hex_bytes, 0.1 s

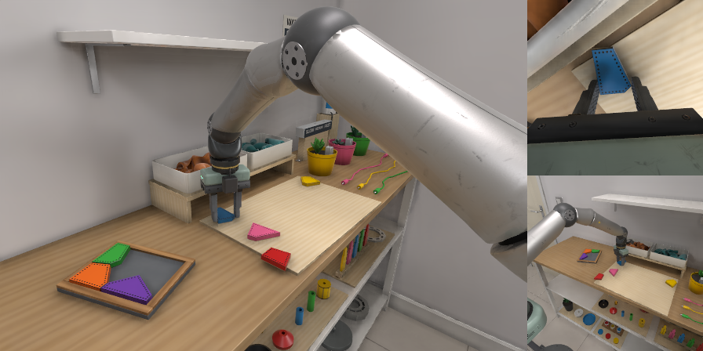R -82 376 692, 0 100 0, 91 0 41, 47. Base. Camera 401, 1 36 93, 100 -3 0

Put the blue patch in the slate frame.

7FA7FF7DD800800800996800800800
